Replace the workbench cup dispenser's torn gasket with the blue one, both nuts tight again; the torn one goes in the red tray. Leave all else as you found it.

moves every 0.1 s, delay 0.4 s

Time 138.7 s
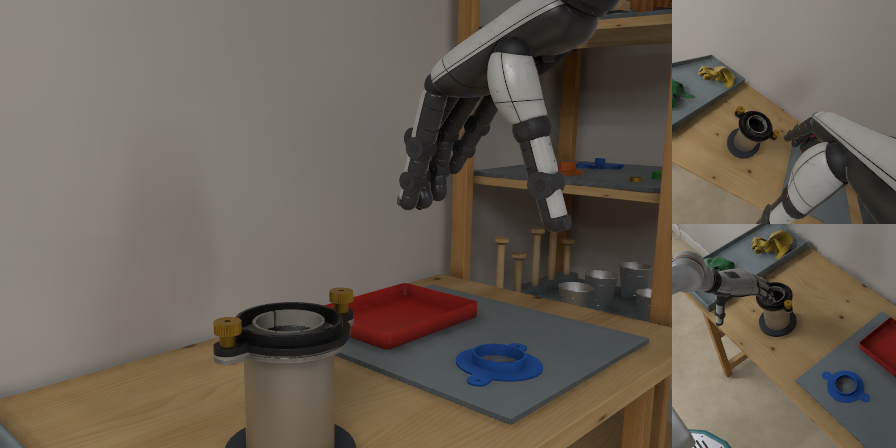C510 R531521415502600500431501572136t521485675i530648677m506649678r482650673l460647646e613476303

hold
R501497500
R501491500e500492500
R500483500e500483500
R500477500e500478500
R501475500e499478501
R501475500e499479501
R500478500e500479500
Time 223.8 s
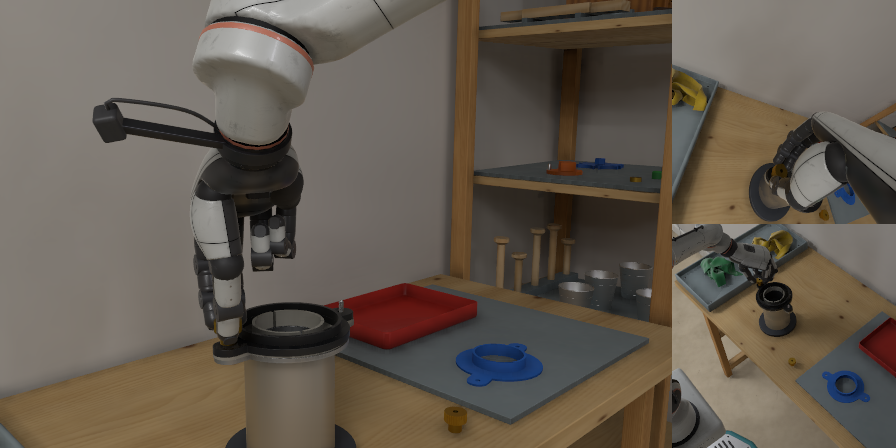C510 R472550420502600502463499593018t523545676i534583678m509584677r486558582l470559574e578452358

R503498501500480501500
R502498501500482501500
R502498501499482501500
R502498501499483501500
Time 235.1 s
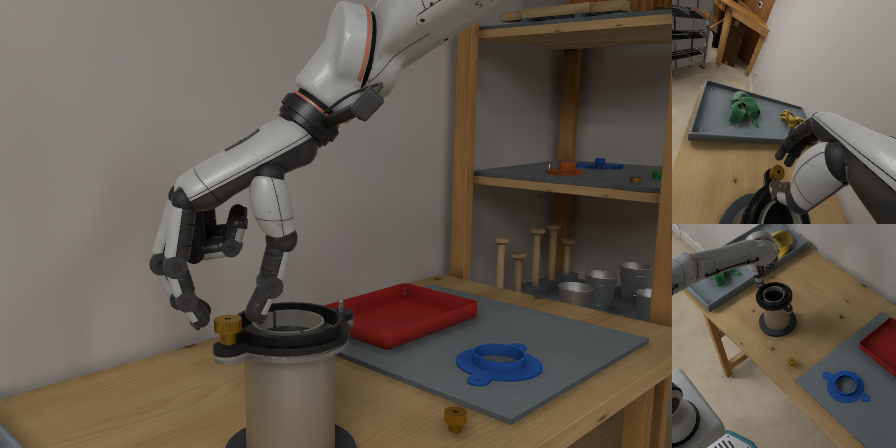C510 R467548417498600499401498486034t521538676i534594678m509594678r486557592l469557582e584451366

R501498500501518500500
R501499500501518500500
R501499499501518500500
R500499499501518500500
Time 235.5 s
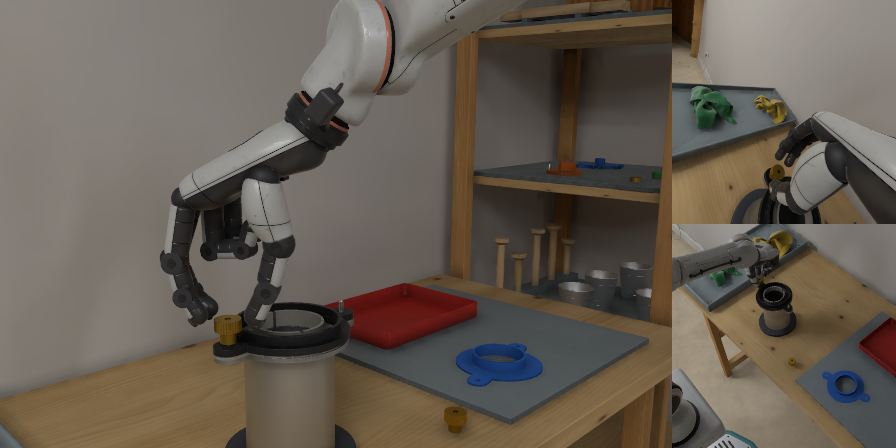C510 R468548419498600501403498523034t521538676i534594678m509594678r486557594l470556584e590449360

R500499500501519499500
R501499500501521499500
R501499500501523499500
R501499500501529499500
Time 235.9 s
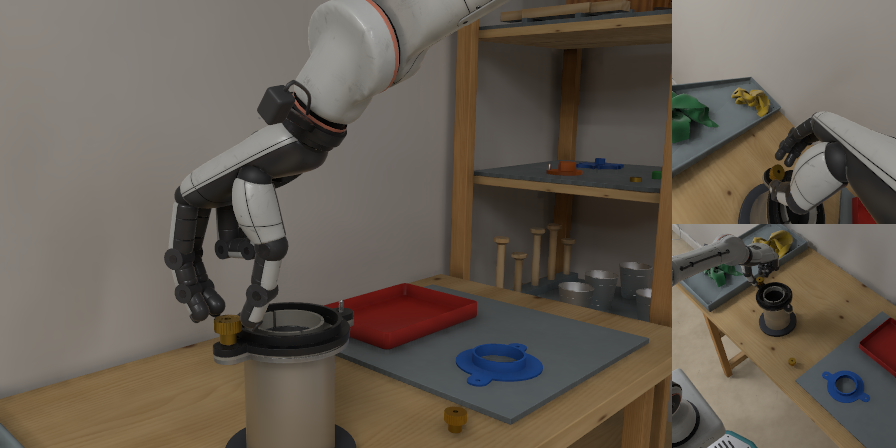C510 R469548420498600501413498549034t521538676i534594678m509594678r486557594l469556585e591449358

R500499501502535499500
R500499500502540499500
R500500500501543499500
R500500501500545499500
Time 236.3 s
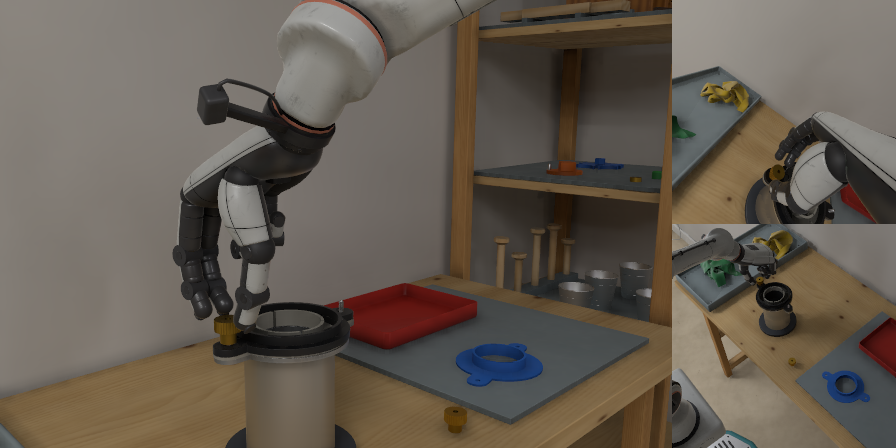C510 R471548420499600501432498574034t521538676i534594678m509594678r486557594l469556585e589449357

R500502501500546498500
R500504500500547498500
R500506500500547498500
R500506500500547498500i500499500m500499500
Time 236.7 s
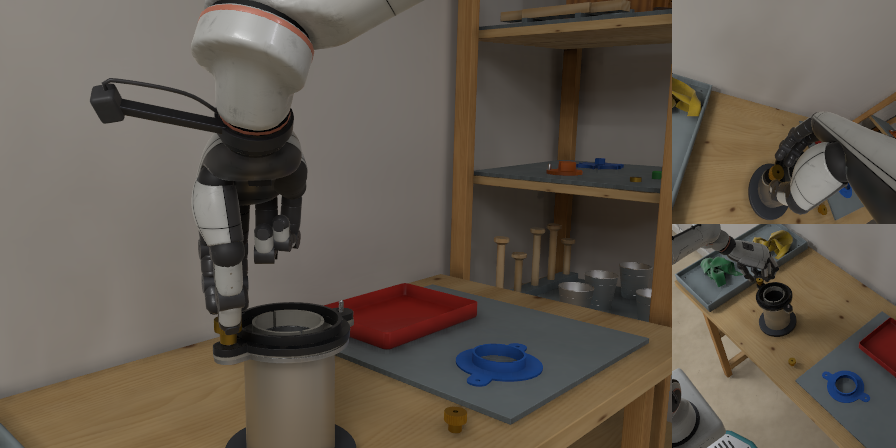C510 R473547420500600502484498599034t521538676i534594678m509594678r486557594l469556585e577452358

R501505500499541498500t500503501i500495500m500495500
R501504500499532499500
R501502501499519499500t500504500i500495500m500495500
R502501501499508499500t500505500i500495500m500495500
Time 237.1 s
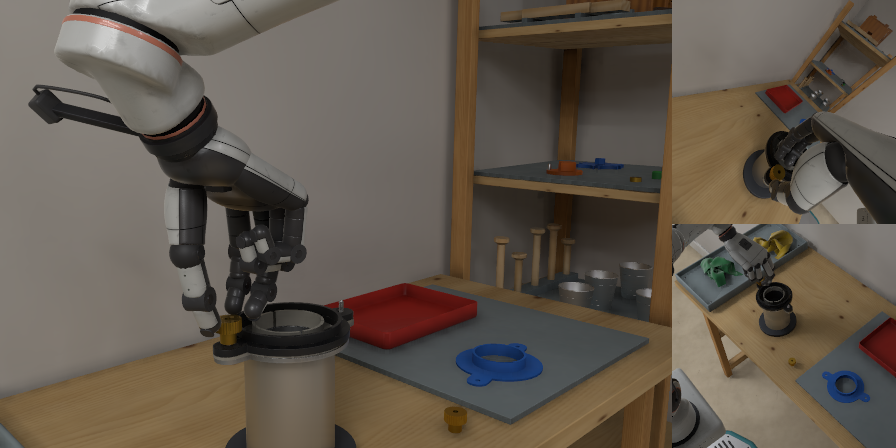C510 R475548418501600502551498586034t521538676i534594678m509594678r486557594l469556585e556462362

Rt500505500i500495500m500495500
R502499500500500500500t500501500i500495500m501500500
Rt500503499i499499500m500499499
Rt501513496i499496498m500494497r500500497l501500498
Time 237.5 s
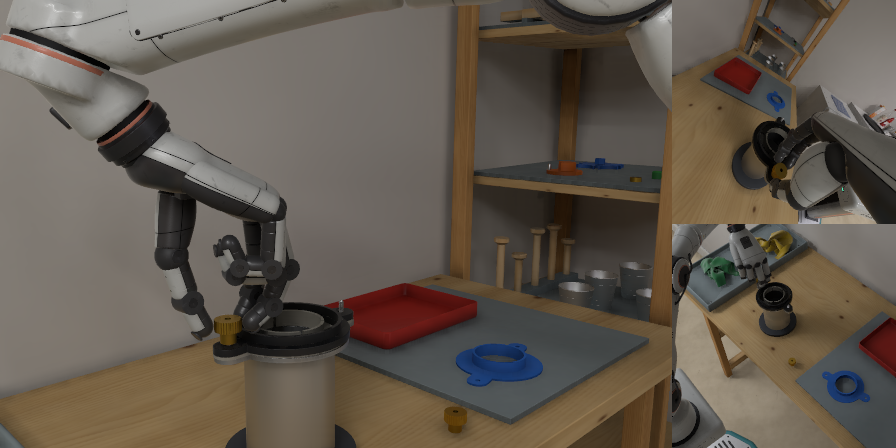C510 R476550416503600500585498553026t521541677i534589678m508589678r486557594l469556585e542473368

Rt502520494i498492497m499491496r500500496l501501496
R502499500500492500500r500500496
R502498500500481500500t501517495m500492497r500500496l501501496
R503498500500470501500t501519495i499492497m500491497r500500496l501501497
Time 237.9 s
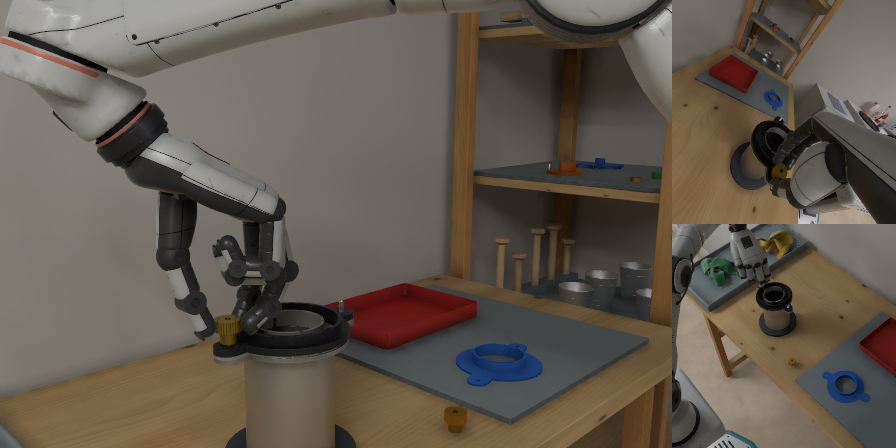C510 R476550416503600500586497552021t521543677i534585678m509586678r486557594l469556585e541474368

R503498500500461501500t501522494i498490497m500490497r500500496l501501497
R502497499501456501500t502525492i498490496m500489495r500501496l500501497
R502498499501454501500r500501496l500500497
R502498499501455501500r500501496l500501497
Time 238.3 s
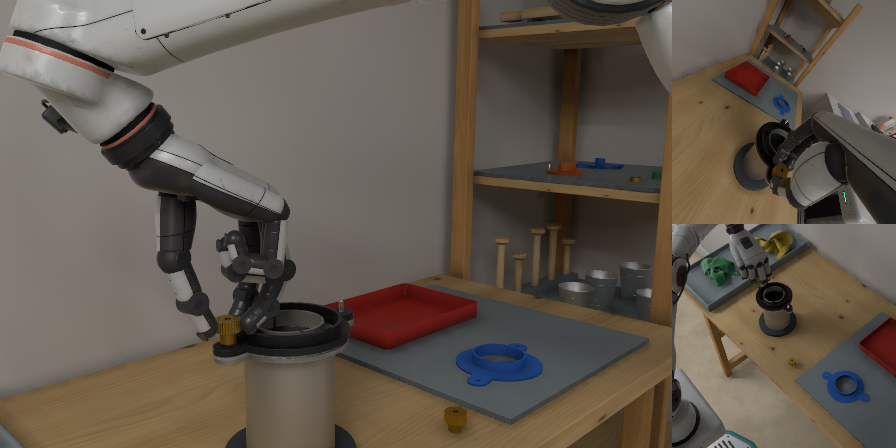C510 R476550417503600500574497567018t521545676i534584678m509585677r486557588l470557579e544471367

R502498499500455501500i498490497m499490496r499501497l500501497
R503498500500454501500
R503498500500457502500r499502498l500501498
R503498500500460502500
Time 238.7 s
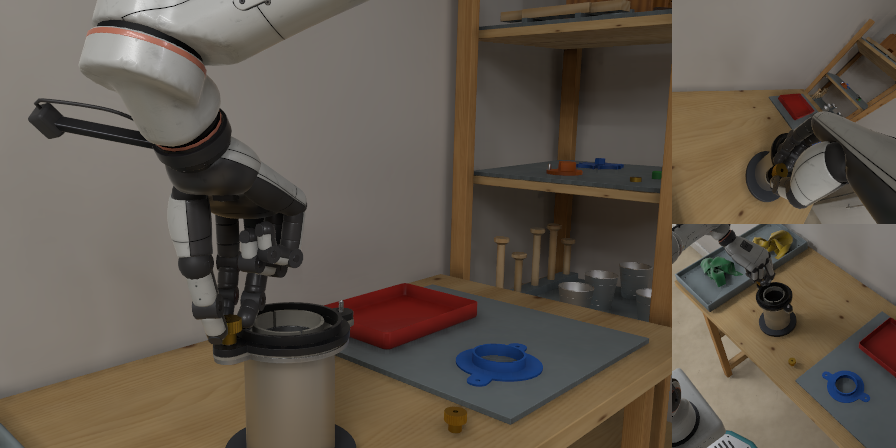C510 R474550419503600502519498598018t522545676i534584677m509585677r486558583l470558575e562458361

R503498500500464502500
R502498500500469502500t501523492i498489496m500489495r500502499
R502498501500474502500
R502498501500479502500
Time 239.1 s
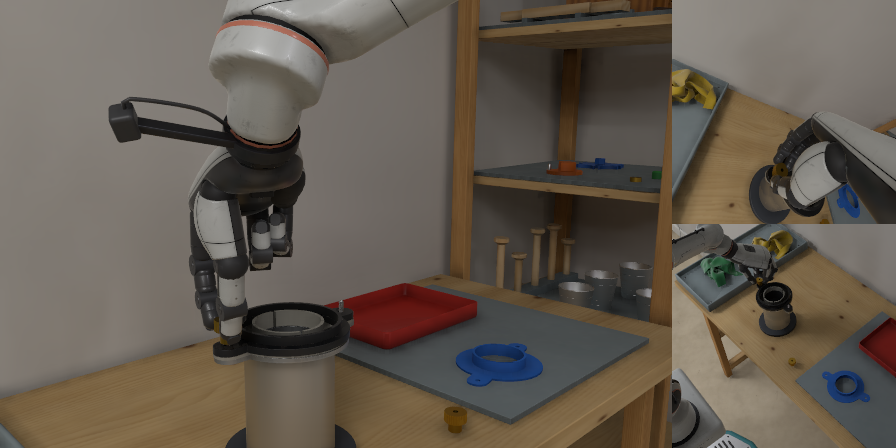C510 R472550420502600502455499589017t522546676i534584678m508585678r486559580l469560573e581451358

R502498500500481501500
R502498501500482501500
R502498501499483501500
R502498501499483501500
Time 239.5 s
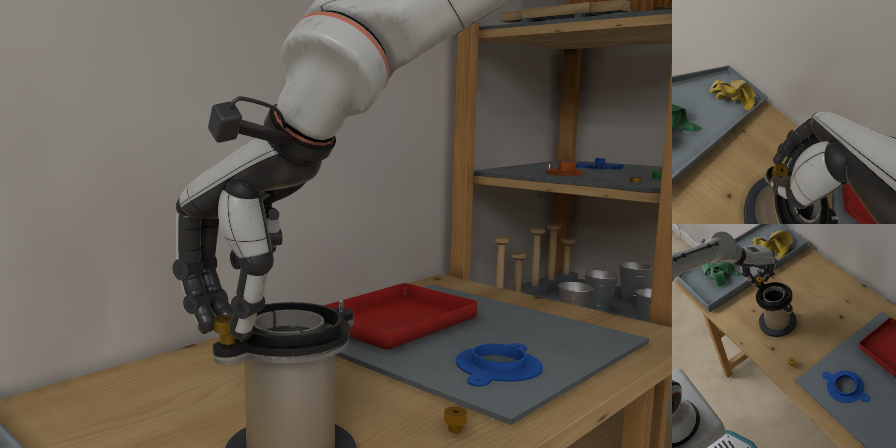C510 R470550420500600503421498562017t522546676i534584678m508585677r486561579l469560572e589449358

R501499501499483501500
R502499501499482501500
R502499501499480501500
R501499501500479501500
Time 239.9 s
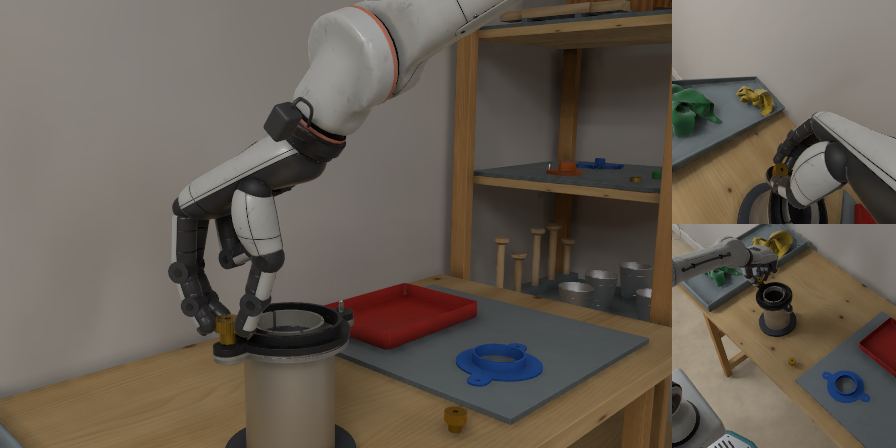C510 R469550419499600502408498539017t522547676i534584678m508585678r486561579l469560572e590449358

R501498501500476500500
R501498501499473500500
R501498501499469501500
R501498501499463501500t500523492
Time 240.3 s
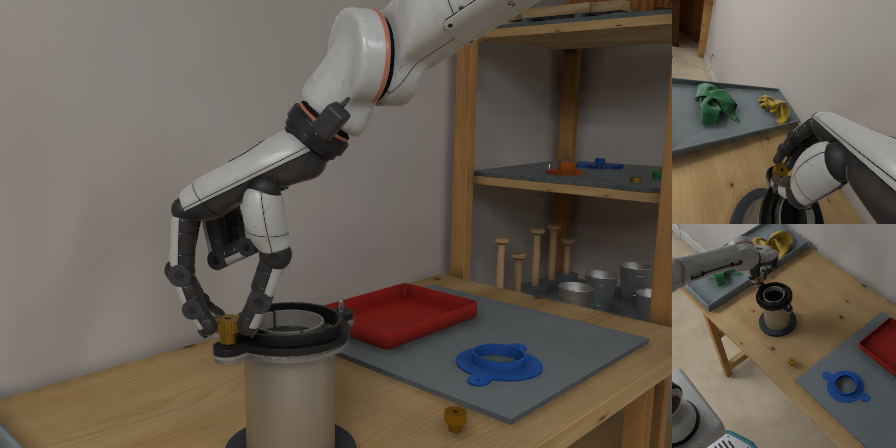C510 R468550418498600502401498511017t522547676i534584678m508585677r486561579l469560572e588450361

R501498501498459500500
R500498501498456499500
R500498501499454499500
R500498500499454500500
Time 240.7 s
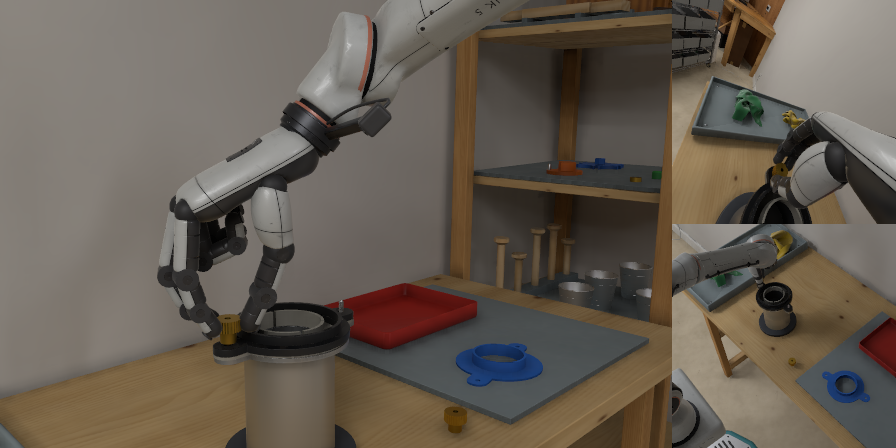C510 R467550417497600502405498468017t522547676i534584678m508585677r486561579l469560572e582452368

R500499500498455499500
R499499500498463498500
R499499500499473498500t500517495i498492498m500491497
R500498499499484499500t500506499i499497499m500497499
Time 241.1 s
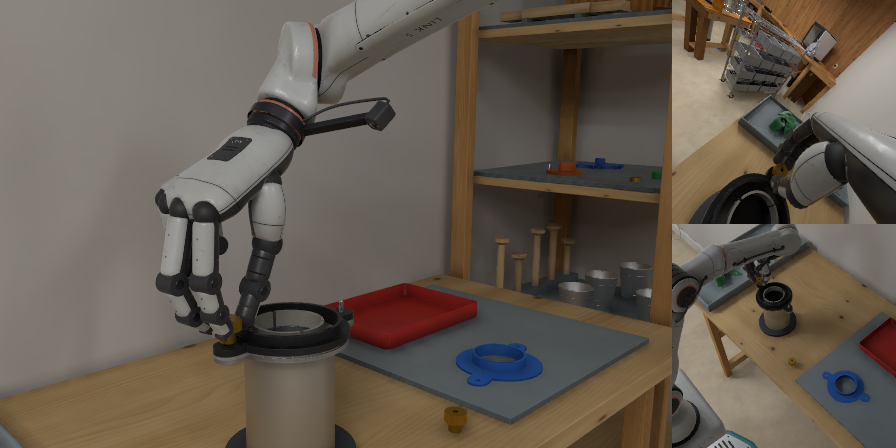C510 R467550414497600500445498417017t521546676i534584677m508585677r486561579l469560572e568460381

R500497499499496499500t500499500i500501500m500501500
R501495499500510499500t500499500
R501492499500522499500t499499500i500502500m500502500
R502492500500533500500t499499500i500502500m500503500
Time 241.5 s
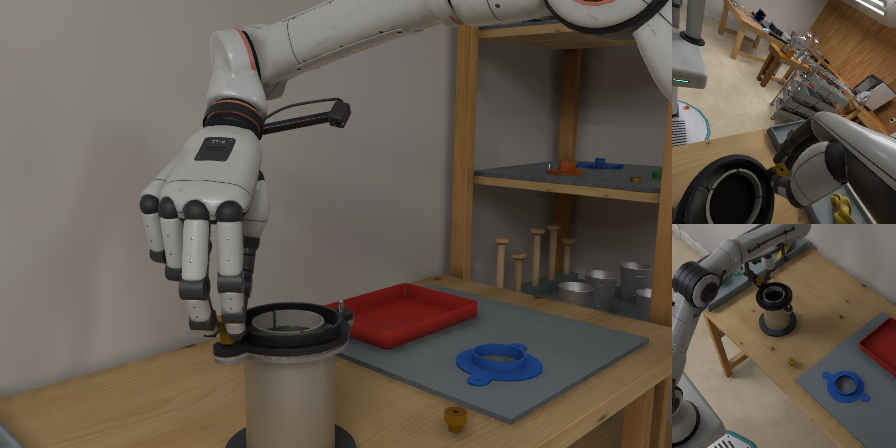C510 R469550412497600498491498400018t522546676i534585678m508585678r486561579l469560572e554472389

R502494500500541501500t500496499i500506500m500506500r500499502l500499502
R503496499500545501500t500495500i500506500m500506500
R503497500501548502500t500497500r500497508l501497507
R502498500501546502500i499502500m501502500r500498505l502496506
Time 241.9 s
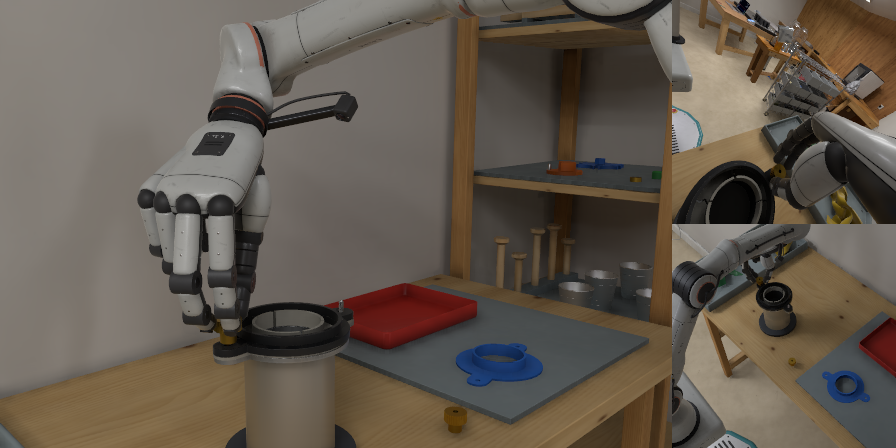C510 R468548413499600498471498404023t521543677i534587678m508587678r486561579l469560572e556470388

R502497499501543502500r500496506l501498507
R502498498502538502500i500501500r500498505l501499505
R502498498502534502500l500501504
R502498499502529501500r500500503l500500502
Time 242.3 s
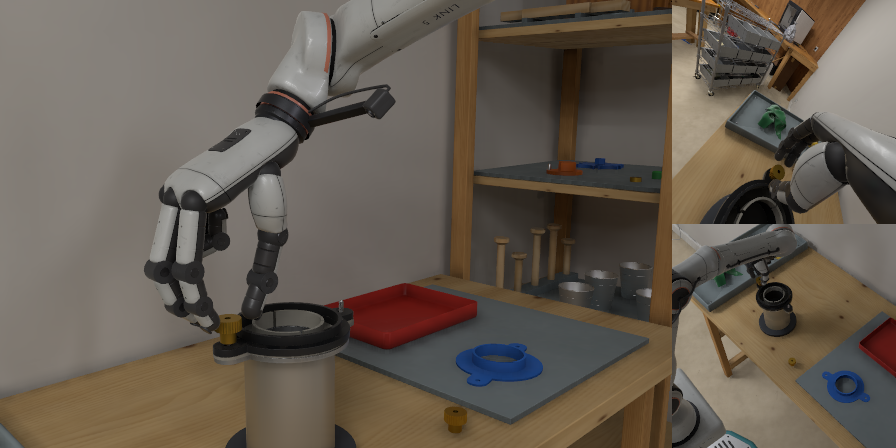C510 R467548416499600499417498444033t521539676i534593678m508594678r486558585l469557577e572457378

R502498500502525500500r500501502l500500501
R502499499502523500500r500501502
R501499499501521501500
R501498499501519501500
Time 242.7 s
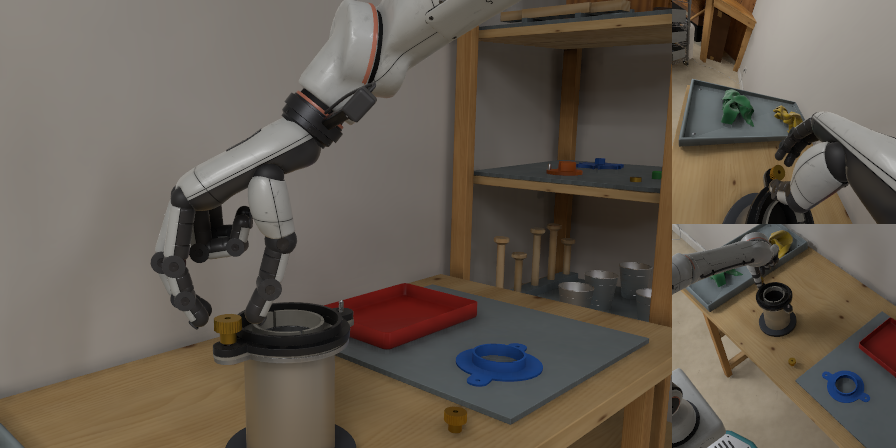C510 R467548418498600499400498495034t521539676i534594678m509594678r486556591l470556584e585451365

R501498500502518500500
R501499499502518500500
R501499499501518500500
R501499500501518499500
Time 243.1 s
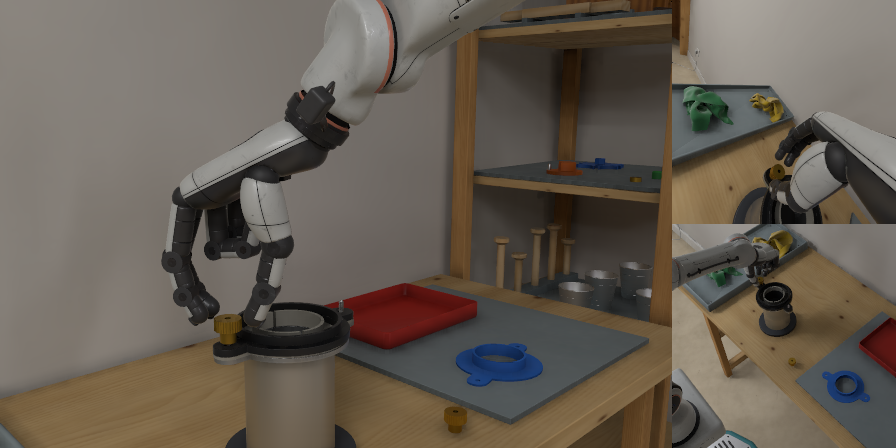C510 R469548419498600500404498529034t521539676i534594678m509594678r486557593l469555584e590449360

R500499500501519499500
R500499500501522499500
R500499500501525499500
R500499500501531500500
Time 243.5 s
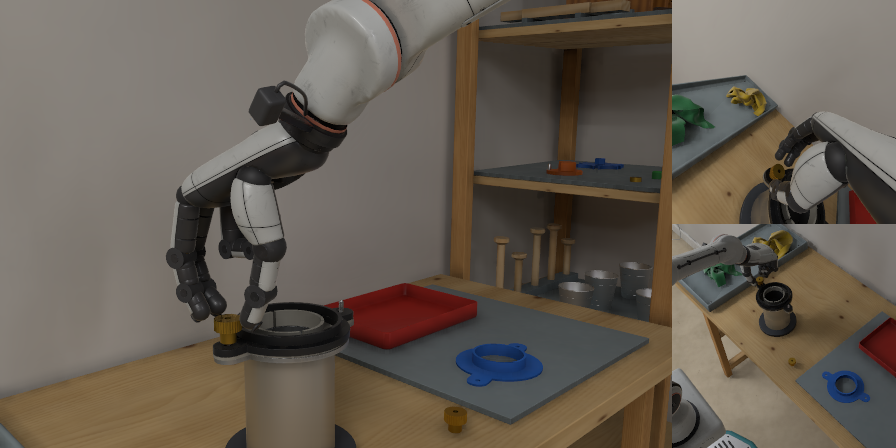C510 R470547420498600501416498554034t521539676i534594678m509594678r486557593l469555584e592449357

R500499500501536500500
R500499500501540499500
R500500500501544498500
R500501500500545498500
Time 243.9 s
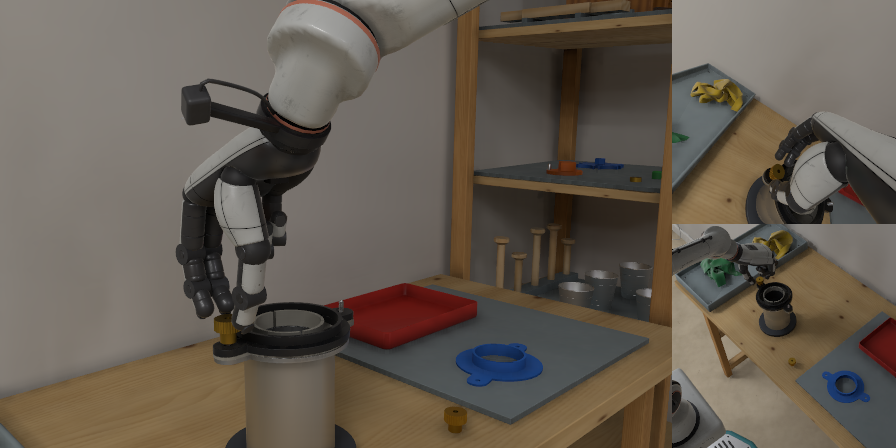C510 R471547420499600502440498580034t521539676i534594678m509594678r486557593l469555584e589449357

R500503500500547498500
R501505501500547498500
R501506500500547498500
R501506500499545498500t500502500i500498500m500497500
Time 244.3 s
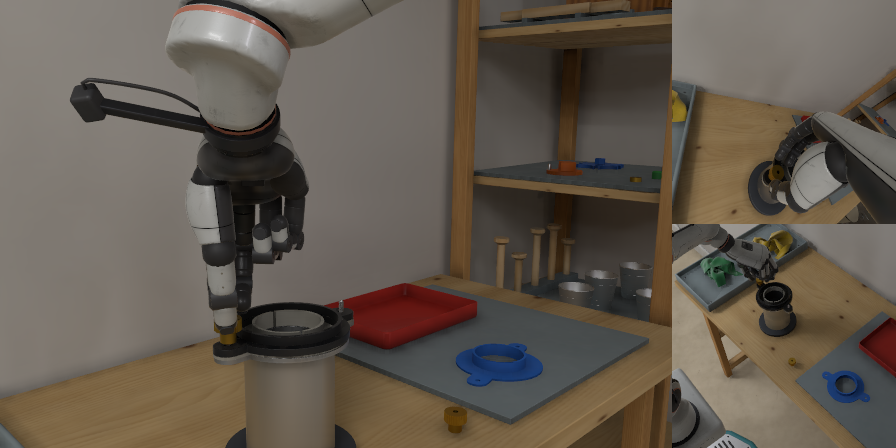C510 R474547420500600502497498600034t521539676i534594678m509594678r486557593l469555584e576452358

R500505500499538499500t500505500i500495500m500495500
R501503500499529499500m500495500
R502501499499516499500t500504500i500495500m500495500
R502501500t500499500i500495500m500495500
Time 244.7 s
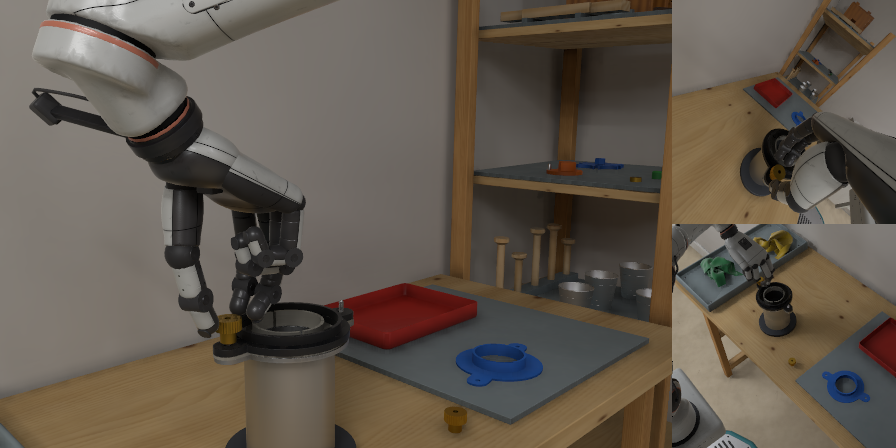C510 R476549417502600502562498578034t521539676i534594678m509594678r486557593l469555584e554463362

Ri500495500m500495500
Ri500495500m499500500
Rt501505499i499499499m500498499
Rt502515496i498495498m500494497r500501497l501501498
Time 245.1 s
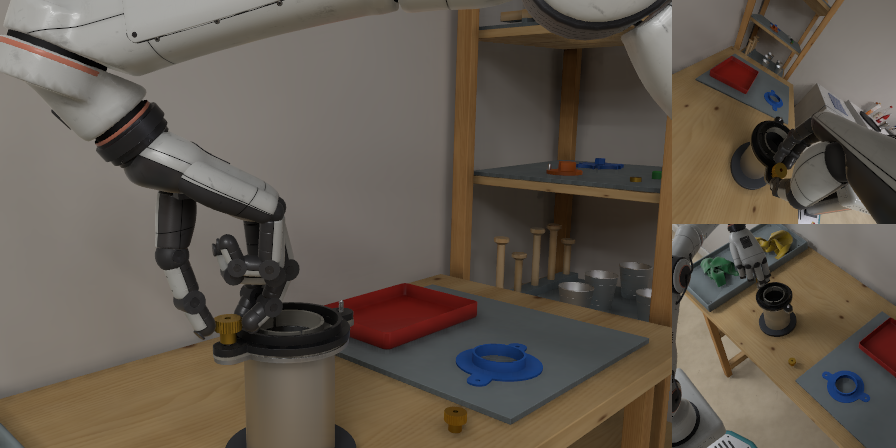C510 R476550415503600501586497551023t521543677i534588678m509588678r486557593l469555584e542473368

Rt502519495i498493497m500492496r500500496l501501496
Rr500500496
R502498500500494500500t501516496r500500496l501501496
R502498500500484500500r500500496l501501497
R502498500500472501500t501517495i499492497m499492497r500501496l500501497
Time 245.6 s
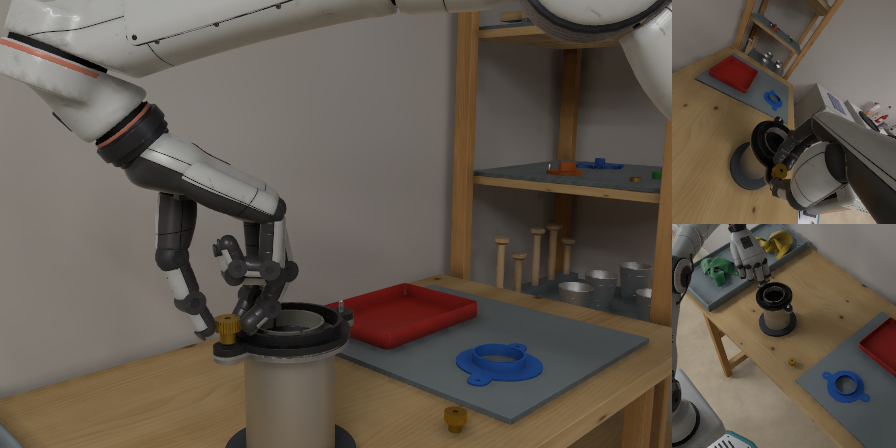C510 R476550416503600500586497552020t521544676i534585678m509585678r486557593l470556584e542474368

R502498500500463501500t501518495r500501496l500501497
R502497500500457501500t502521493i498490497m500490496r499501496l500501497
R502497500501455501500t502523493r499501496l500501497
R502497500501455501500i498490497l500501497
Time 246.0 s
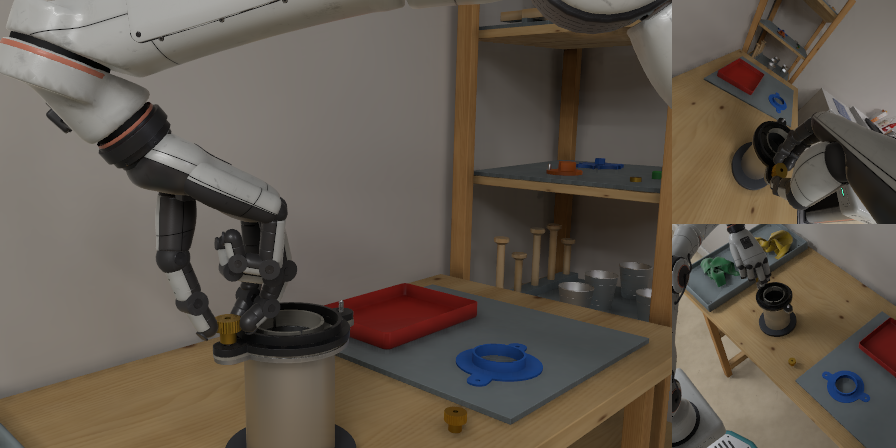C510 R476550416504600500579497561019t521545676i533585678m509585677r486557587l470557578e544471367

R502498500501454501500r500502498
R502498500500454501500t500523492
R502498500500456502500
R501498500500460502500t500522493i498489496r499502499
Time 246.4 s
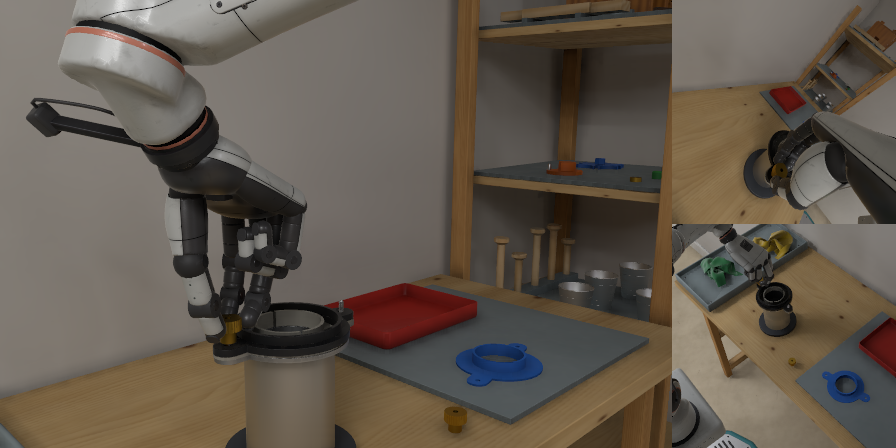C510 R475550419503600501531498595018t522545676i533584677m509584677r486558582l469559574e561459361

R501498499500464502500
R501498500500469502500
R502498500500473502500
R501498500500477501500
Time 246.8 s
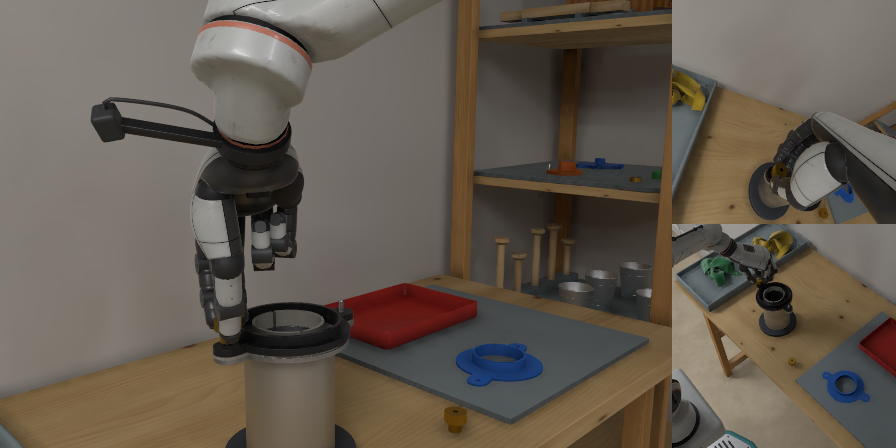C510 R472550420502600502464499593018t522545676i534584678m509584677r486560580l469559572e580451358

R501498500499481501500
R501498500499483501500
R501498500499483501500
R501498500500483501500
